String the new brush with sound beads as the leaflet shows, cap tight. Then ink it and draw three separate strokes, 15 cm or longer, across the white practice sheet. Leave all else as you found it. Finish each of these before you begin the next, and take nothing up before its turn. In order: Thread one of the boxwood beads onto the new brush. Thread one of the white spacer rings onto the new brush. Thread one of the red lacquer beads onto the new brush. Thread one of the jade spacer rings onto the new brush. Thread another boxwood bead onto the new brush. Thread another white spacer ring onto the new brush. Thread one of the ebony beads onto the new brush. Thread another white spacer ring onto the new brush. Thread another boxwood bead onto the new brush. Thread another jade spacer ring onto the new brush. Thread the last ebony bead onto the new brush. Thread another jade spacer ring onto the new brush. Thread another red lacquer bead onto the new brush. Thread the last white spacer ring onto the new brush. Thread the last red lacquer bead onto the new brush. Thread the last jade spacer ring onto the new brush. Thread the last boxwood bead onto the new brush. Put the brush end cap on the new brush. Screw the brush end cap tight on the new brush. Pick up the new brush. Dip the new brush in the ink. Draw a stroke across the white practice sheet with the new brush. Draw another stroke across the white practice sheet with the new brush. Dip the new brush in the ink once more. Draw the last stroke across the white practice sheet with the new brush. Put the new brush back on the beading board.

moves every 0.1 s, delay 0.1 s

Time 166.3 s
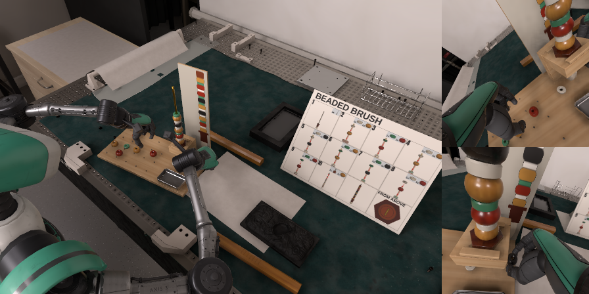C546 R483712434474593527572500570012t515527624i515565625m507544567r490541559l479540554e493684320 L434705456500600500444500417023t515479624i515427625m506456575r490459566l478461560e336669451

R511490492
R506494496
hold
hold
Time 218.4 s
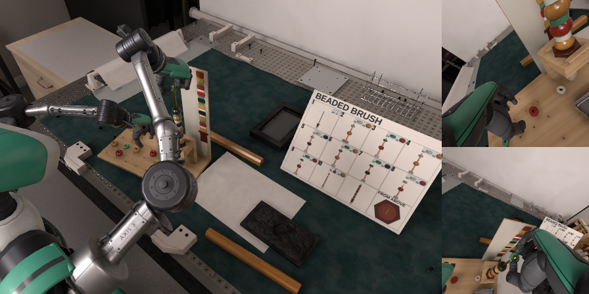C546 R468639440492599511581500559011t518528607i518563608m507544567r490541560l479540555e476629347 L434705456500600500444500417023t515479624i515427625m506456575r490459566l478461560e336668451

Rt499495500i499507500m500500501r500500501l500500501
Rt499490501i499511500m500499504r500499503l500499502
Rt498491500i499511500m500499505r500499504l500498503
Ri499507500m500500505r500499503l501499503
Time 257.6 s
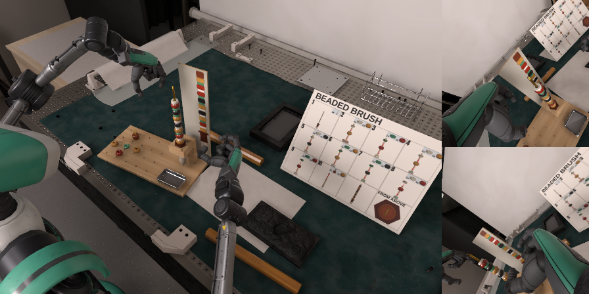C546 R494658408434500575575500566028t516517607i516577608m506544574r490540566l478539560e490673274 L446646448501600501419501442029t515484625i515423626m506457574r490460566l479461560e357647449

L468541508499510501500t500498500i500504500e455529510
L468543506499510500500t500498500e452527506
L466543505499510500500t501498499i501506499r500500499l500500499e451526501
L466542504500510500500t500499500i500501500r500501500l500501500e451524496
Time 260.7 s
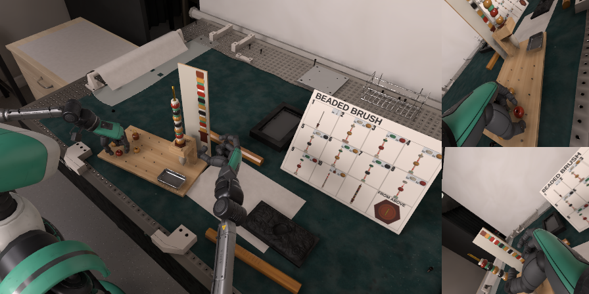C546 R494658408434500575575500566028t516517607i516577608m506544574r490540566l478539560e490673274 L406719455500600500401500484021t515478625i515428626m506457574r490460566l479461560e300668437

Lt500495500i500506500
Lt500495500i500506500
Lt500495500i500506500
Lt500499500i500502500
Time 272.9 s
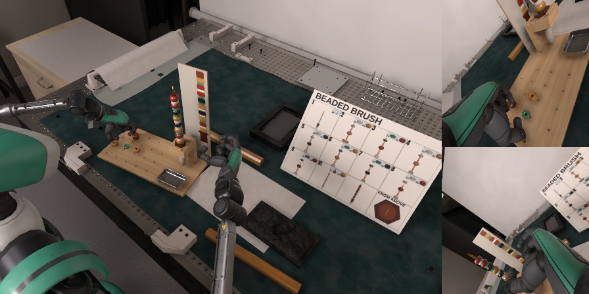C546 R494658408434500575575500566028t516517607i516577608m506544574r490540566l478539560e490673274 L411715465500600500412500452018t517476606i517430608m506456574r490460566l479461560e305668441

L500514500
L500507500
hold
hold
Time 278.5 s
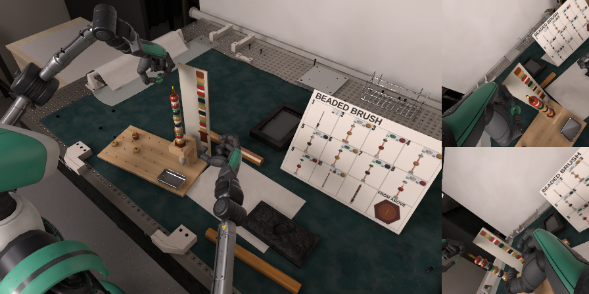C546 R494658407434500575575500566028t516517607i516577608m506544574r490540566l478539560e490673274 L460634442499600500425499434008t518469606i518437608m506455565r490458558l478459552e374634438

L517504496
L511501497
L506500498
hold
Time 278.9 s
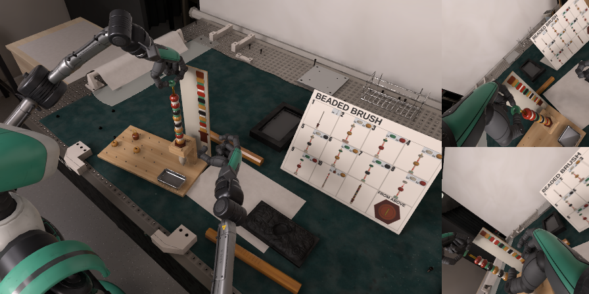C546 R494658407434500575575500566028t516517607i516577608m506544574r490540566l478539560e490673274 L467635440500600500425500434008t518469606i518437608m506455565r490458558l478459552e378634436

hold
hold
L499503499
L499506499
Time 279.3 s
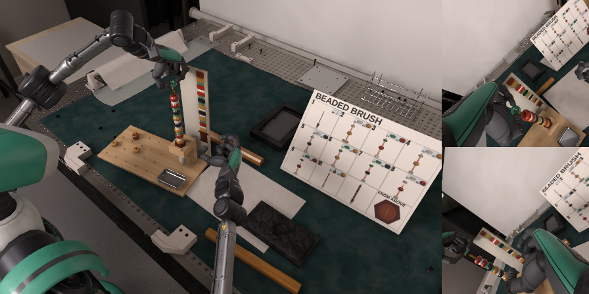C546 R494658408434500575575500566028t516517607i516577608m506544574r490540566l478539560e490673274 L467635440500600500425500434008t518469606i518437608m506455565r490458558l478459552e378634436

L500507499
L500506500
L500505500
L499505500
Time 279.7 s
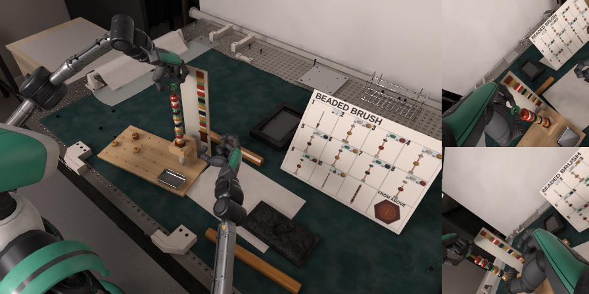C546 R494658408434500575575500566028t516517607i516577608m506544574r490540566l478539560e490673274 L467638440500600500425500434008t518469606i518437608m506455565r490458558l478459552e378636437

hold
hold
hold
Lt501497499
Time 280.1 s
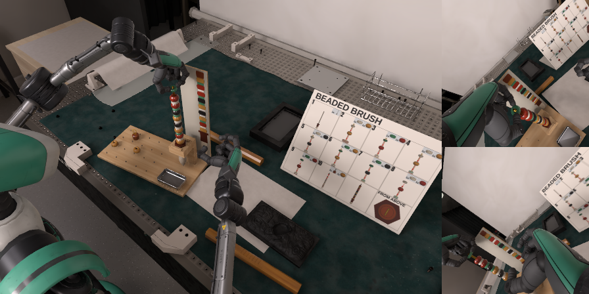C546 R494658408434500575575500566028t516517607i516577608m506544574r490540566l478539560e490673274 L467639440500600500425500434008t518469606i518437608m506455565r490458558l478459552e377636438

Lt501500504i500500505
Lt502510513i497486515m500501503r500500501
Lt496527518i496467517m500501506r500501503l500500502
Lt499537512i498461508m500501508r500501506l501502503
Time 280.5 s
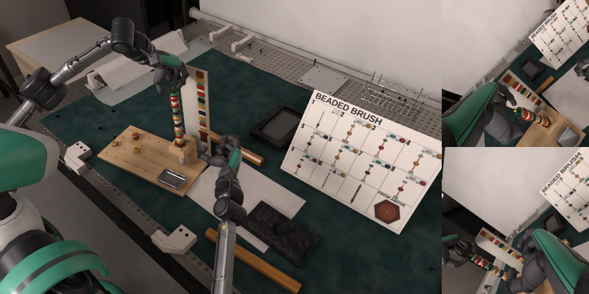C546 R494658408434500575575500566028t516517607i516577608m506544574r490540566l478539560e490673274 L467639440500600500425500434027t518481620i515421624m506456568r490459559l478459553e377636437

Lt499529503m500500506l500501504
Lt499517498m500500504r500500502
Li501497499r500500502l500500502
Lr500500502l500500502
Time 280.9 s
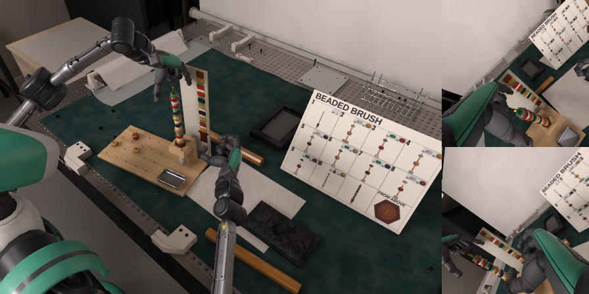C546 R494658408434500575575500566028t516517607i516577608m506544574r490540566l478539560e490673274 L467639440500600500425500434071t515512623i515395624m506457574r490459565l478460557e377636437

Li500499500
Lr500500502l500500502
Ll501501502
hold
L497499501t500490502i500505502
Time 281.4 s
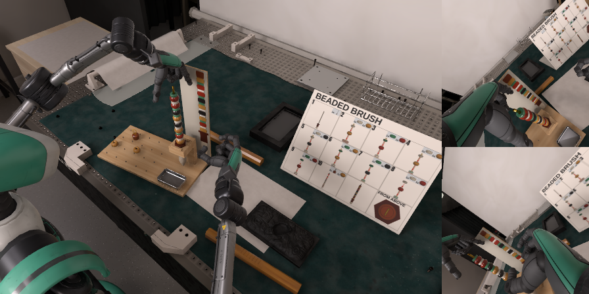C546 R494658408434500575575500566028t516517607i516577608m506544574r490540566l478539560e490673274 L467639440500600500425500434071t515512623i515394624m506457574r490459566l479461560e377636437

L493499502t500484502i500511502e492498503
L486498506t500485501i500511502
L478496510t500490500i500511500
L471499513500502500500t500492499i500510499
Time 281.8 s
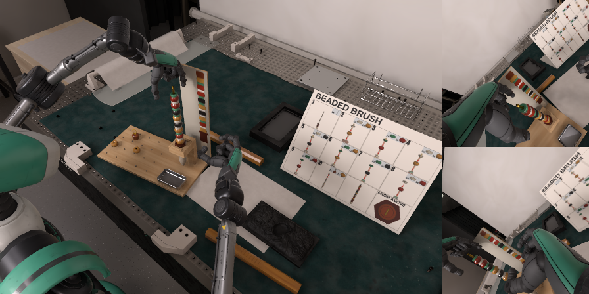C546 R494658407434500575575500566028t516517607i516577608m506544574r490540566l478539560e490673274 L462638442500600500425500434048t516495625i515407626m506457574r490459567l479461560e373636440

L465508514500505500500t500489499i500510499
L466520514499507500500t500488500i500511500
L471532513499509500500t500490500i500513500
L477541512500509501500t500498500i500505500m500500499r500500499l500500499
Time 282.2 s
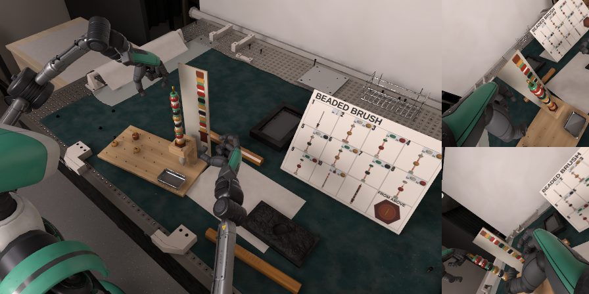C546 R494658408434500575575500566028t516517607i516577608m506544574r490540566l478539560e490673274 L447648449501600500418501443026t516481624i515424625m506457574r490459566l479461560e359645448

L479544511500509501500t500502500m499500500l500499500e464528511
L478544510500509500500t500498500i500502500m499500500e462526508
L476544508499509500500t500498500i500504500m500500499e461526505
L476543507499509500500t500499500i500501500m501500500e462525501
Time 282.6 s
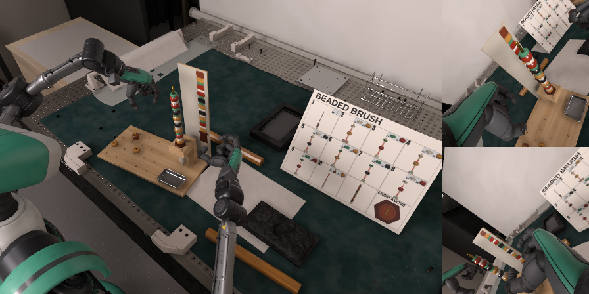C546 R494658408434500575575500566028t516517607i516577608m506544574r490540566l478539560e491674274 L439664452500600500412501452025t516481624i515426625m506457574r490459566l479460560e343656452

L477543507499510500500t500498500i500501500l500501500e463522498
L477543508500510500500t500493499i500505499m500500499r500500499l500500499e463519495
L478545510500509501500t500499500i500501500m500500501r500501500l500501500
L478543510500509500500t500495499i500505499m500500499r500500499l500500499
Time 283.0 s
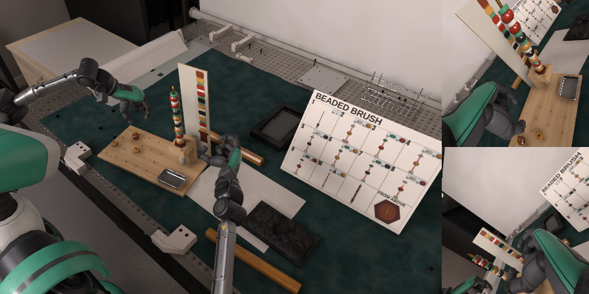C546 R494658407434500575575500566028t516517607i516577608m506544574r490540566l478539560e490673274 L430682456500600500406500465019t516477624i515429625m506457573r490460565l479461559e328665450

L478542508500509500500t499502501i499498501m500500501r500500501l500500501
L481541506500509500500t499502500
L487543504500508500500i500498501
L493541503499505500500
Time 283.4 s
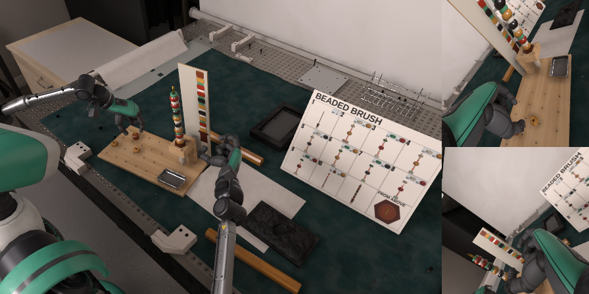C546 R493658407434500575575500566028t516517607i516577608m506544574r490540566l478539560e490673274 L423700459500600500403500477022t515479624i515427626m506457574r490460566l479461560e317670446

L496534501
L498525500500501500500
L500517500
L501510500
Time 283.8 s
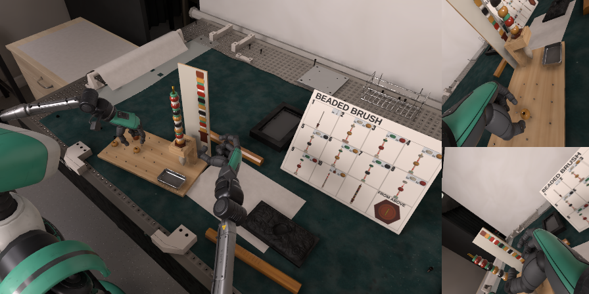C546 R494658408434500575575500566028t516517607i516577608m506544574r490540566l478539560e490673274 L422712459500600500402500479022t515479624i515427626m506457574r490460566l479461560e314672445

hold
L500501500
hold
hold
L499505500
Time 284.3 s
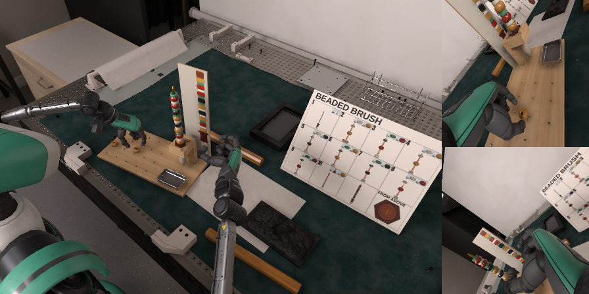C546 R494658408434500575575500566028t516517607i516577608m506544574r490540566l478539560e490673274 L422713459500600500402500479022t515479624i515427626m506457574r490460566l479461560e315673445

L500510500
L500513500
L501511499
L501508499e500499501
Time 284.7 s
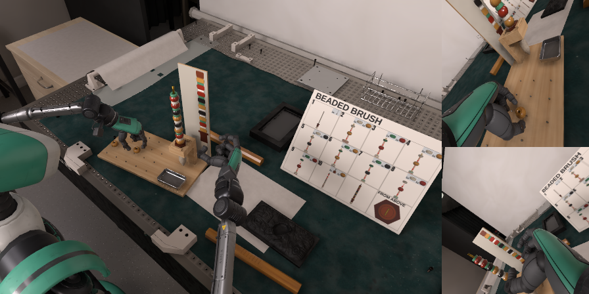C546 R494658408434500575575500566028t516517607i516577608m506544574r490540566l478539560e490673274 L422718459500600500402500479022t515479624i515427626m506457574r490460566l479461560e314674445

L500505500
hold
L500500500
hold
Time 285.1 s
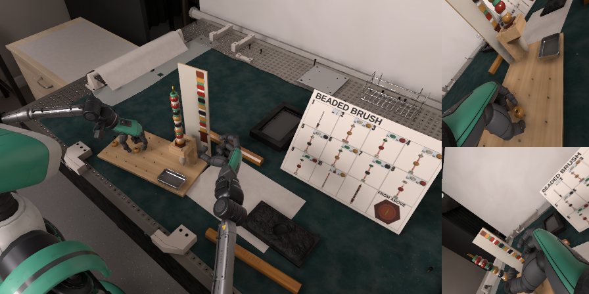C546 R494658408434500575575500566028t516517607i516577608m506544574r490540566l478539560e491674274 L422719459500600500402500479022t515479624i515427626m506457574r490460566l479461560e314674445

hold
Lt500497500i500504499
Lt500495500i500506499
Li500506500
Lt500496500
Lt500497500i500504500
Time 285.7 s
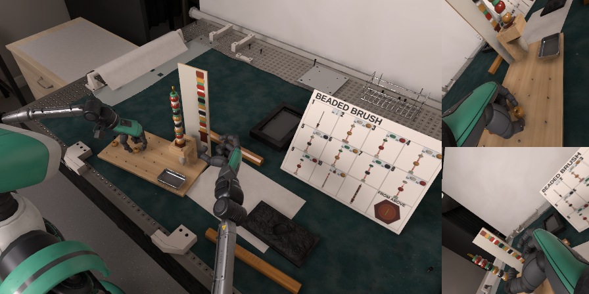C546 R494658408434500575575500566028t516517607i516577608m506544574r490540566l478539560e491674274 L422719459500600500402500479014t515474624i515433626m506457574r490460566l479461560e314674445

Lt500497500i500506500
Lt500501500i500501500
Lt500496499i500505498m500500499r500500499l500500499
Lt501491498i501508497m500500497r500500497l501500497
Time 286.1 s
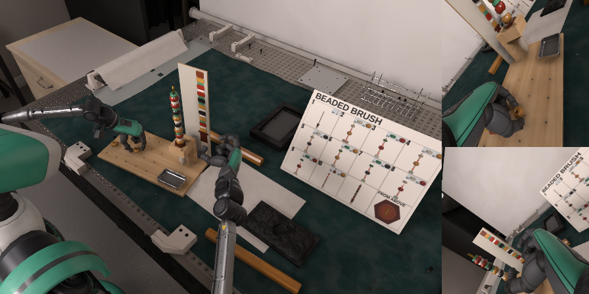C546 R494658408434500575575500566028t516517607i516577608m506544574r490540566l478539560e491674274 L422719459500600500402500479012t515474624i515435625m506457574r490460566l478461560e314674445

Lt501488497i501511497
Lm500500497r500500497l501500497
Lm500500497r500500497l501500497
Li502510497m500500497
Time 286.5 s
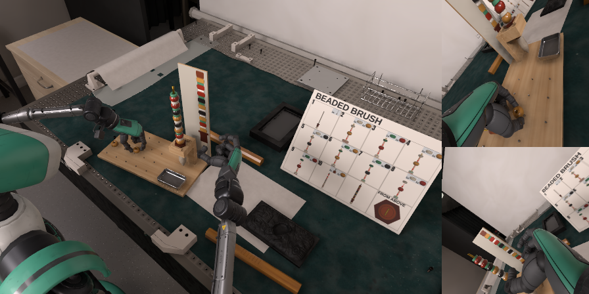C546 R494658408434500575575500566028t516517607i516577608m506544574r490540566l478539560e491674274 L422719459500600500402500479011t515472624i515436625m507457570r490460562l479461556e314674445

Lm500500497r500500497l500500498
hold
L500499500m500500497r500500497l500500498
L500495499
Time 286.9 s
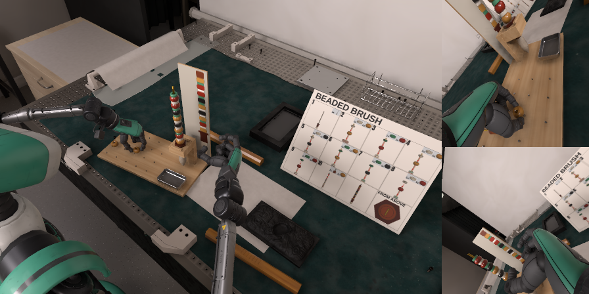C546 R494658408434500575575500566028t516517607i516577608m506544574r490540566l478539560e491674274 L422719459500600500402500479011t515472624i516436625m507457567r491460559l479461554e314674445

L499490499m500500497r499499498l500499498
L499483499
L500477500
L502470499500498500500m500499499r500499499l500499499
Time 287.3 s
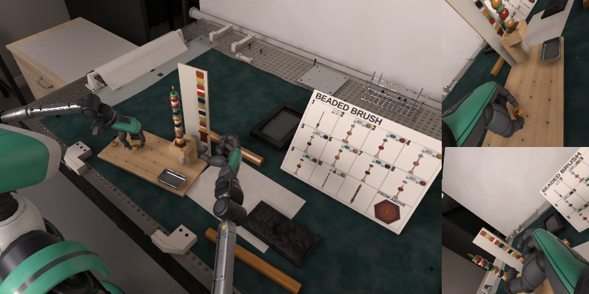C546 R494658408434500575575500566028t516517607i516577608m506544574r490540566l478539560e491674274 L422713459500600500402500479011t515472624i516436625m507457564r490459557l479460552e314672445

L503464498500497500500
L507457495500495500500
L511453493500493500500m500499499r500498499l500499499
L515449491500492500500e526486509
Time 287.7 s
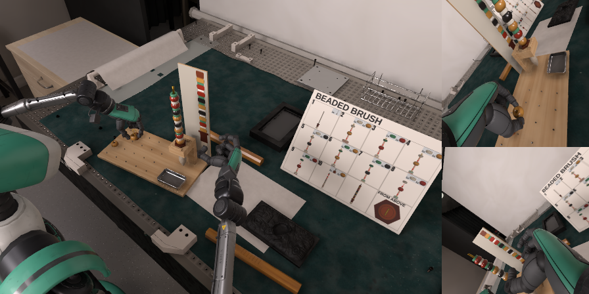C546 R494658408434500575575500566028t516517607i516577608m506544574r490540566l478539560e491674274 L425696457501600500404501472012t515472624i516436625m507455563r490458556l478459551e319669447

L518448491500491501500e531483510
L518447490500491500500
L516450489500491500500
L517449489500492500500
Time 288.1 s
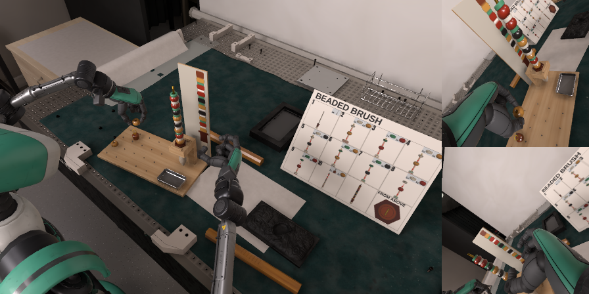C546 R494658408434500575575500566028t516517607i516577608m506544574r490540566l478539560e490674274 L432675453500600500408500460012t515472624i516436625m507455562r490457556l478458550e332662451

L518450489500492500500
L519449490500492500500
L519448491500491500500e537468496
L519449490500491500500e535465492
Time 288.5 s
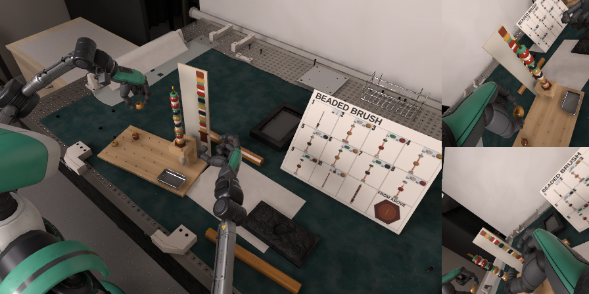C546 R494658408434500575575500566028t516517607i516577608m506544574r490540566l478539560e490673274 L439654449500600499414500449012t515472624i516436625m507455562r490457556l478458550e348651451

L518451489501491500500
L519451489501492500500
L521454489501492500500
L529465489500492500500
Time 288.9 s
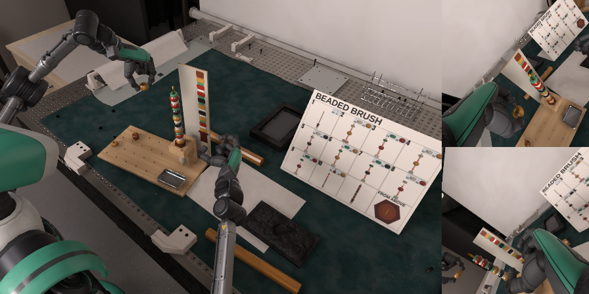C546 R493658408434500575575500566028t516517607i516577608m506544574r490540566l478539560e490673274 L449631444500600500421500438012t515472624i516436625m507455562r490457556l478458550e362637445

L536481490500493500500
L537494492
L533501494501498499500
L525504496
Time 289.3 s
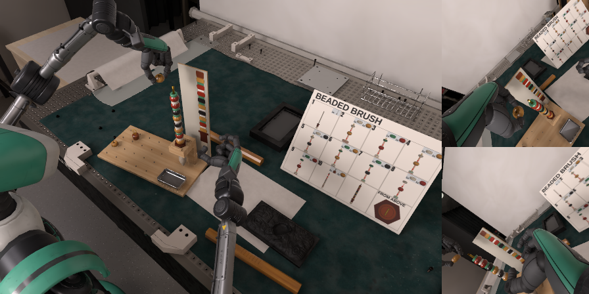C546 R494658407434500575575500566028t516517607i516577608m506544574r490540566l478539560e490673274 L462629441499600499425499434012t515472624i516436625m507455562r490457556l478458550e376631436

L519503496
L511502497
L505501499
hold
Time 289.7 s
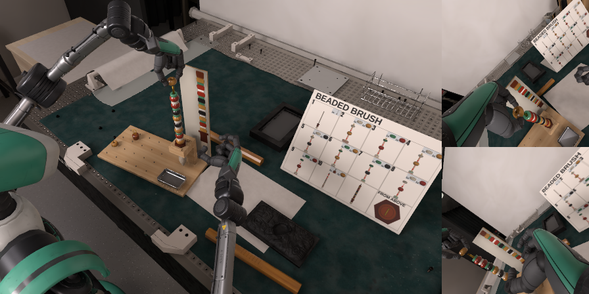C546 R494658407434500575575500566028t516517607i516577608m506544574r490540566l478539560e490673274 L467630440500600500425500434012t515472624i516436625m507455562r490457556l478458550e380631433

hold
L500499500
hold
hold
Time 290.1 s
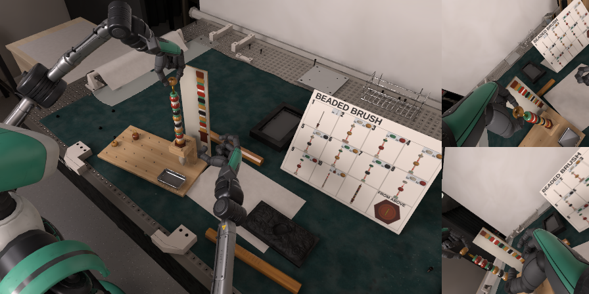C546 R494658408434500575575500566028t516517607i516577608m506544574r490540566l478539560e490673274 L467630440500600500425500434012t515472624i516436625m507455562r490457556l478458550e380631433

L499501499
L498503499
L499504499
L500504499
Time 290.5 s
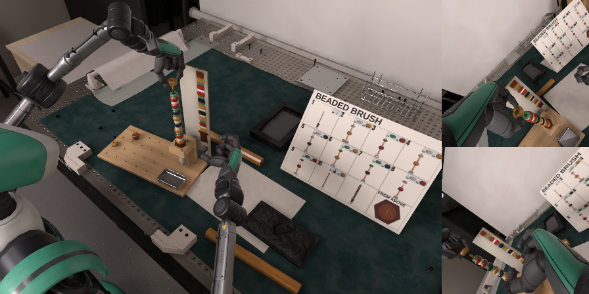C546 R494658408434500575575500566028t516517607i516577608m506544574r490540566l478539560e490673274 L467631439500600500425500434012t515472624i516436625m507455562r490457556l478458550e379631434

L500504499
L500504499
L500503500e497499501
L500503500
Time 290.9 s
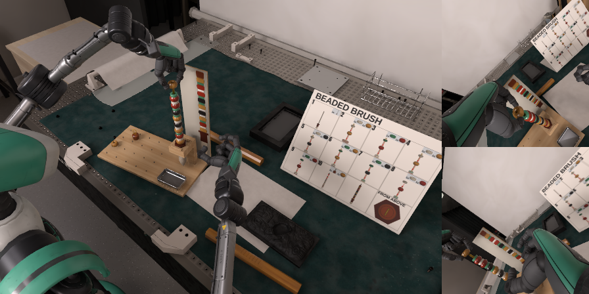C546 R494658408434500575575500566028t516517607i516577608m506544574r490540566l478539560e490673274 L467633439500600500425500434012t515472624i516436625m507455562r490457556l478458550e379632435

L499504500
L499505499
L498505500
L498504500
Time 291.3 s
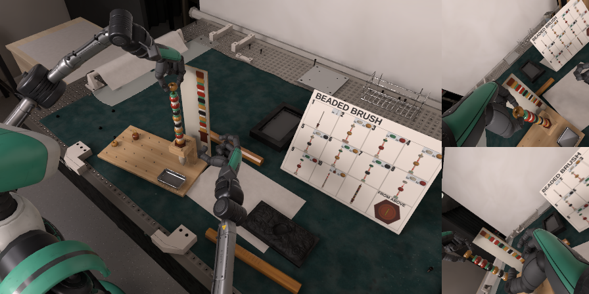C546 R494658407434500575575500566028t516517607i516577608m506544574r490540566l478539560e490673274 L467635439500600500425500434012t515472624i516436625m507455562r490457556l478458550e378633436

L499504500
L500504500
L500505500
L500505499
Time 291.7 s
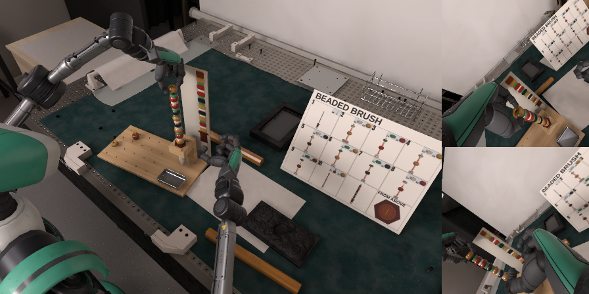C546 R494658408434500575575500566028t516517607i516577608m506544574r490540566l478539560e490673274 L467637439500600500425500434012t515472624i516436625m507455562r490457556l478458550e377634437

hold
hold
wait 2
Lt501495499i501505499
Lt500499500i500501500
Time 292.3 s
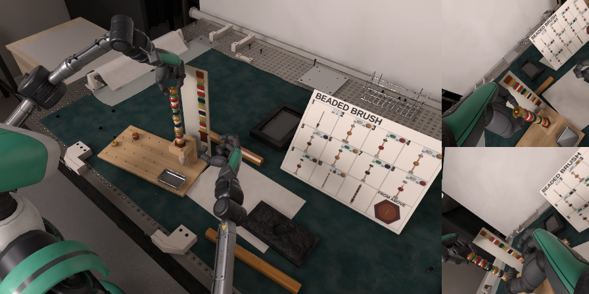C546 R494658408434500575575500566028t516517607i516577608m506544574r490540566l478539560e490673274 L467637439500600500425500434012t515472624i516436625m507455562r490457556l478458550e377634437

Lt500501500i500499500
Lt500502500i500499500
Lt500502500i500498500
Lt500503500i500497500
Lt500505500i500493500m500501504r500502504l500502503
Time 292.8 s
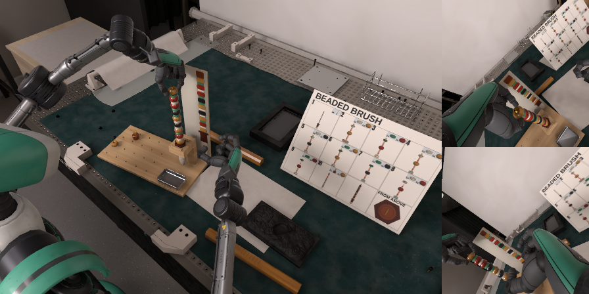C546 R494658408434500575575500566028t516517607i516577608m506544574r490540566l478539560e490673274 L467637439500600500425500434016t515475624i516433625m507455562r490457556l478458550e377634437

Lt500505500m500502507l500501503
Lm500501508r500502507l501502506
Li499498500m500500506l501501503
Lm499500505r500500504
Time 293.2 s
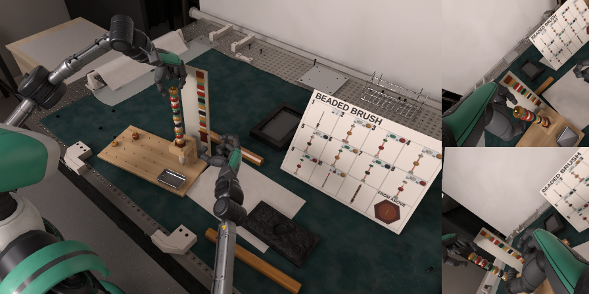C546 R494658408434500575575500566028t516517607i516577608m506544574r490540566l478539560e490673274 L467637439500600500425500434023t515480624i515426625m507456571r490460563l479460556e377634437

Lr500500502l500500502
Lm500500502r500500502l500500503
Lr500500502l500500502
Ll500500502
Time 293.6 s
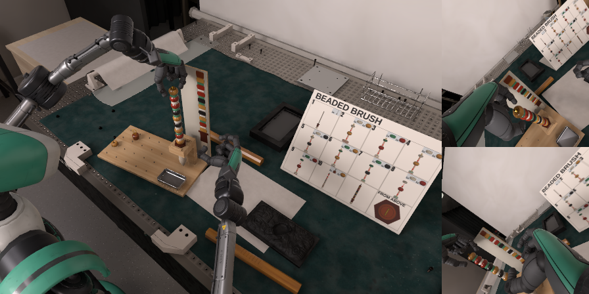C546 R494658408434500575575500566028t516517607i516577608m506544574r490540566l478539560e490673274 L467637439500600500425500434024t515480624i515425625m506457574r490459566l478461558e377634437

L497499501t500506500i500495500
L492499503t500512500i500489500
L485498506t500514500i500486500
L477496510
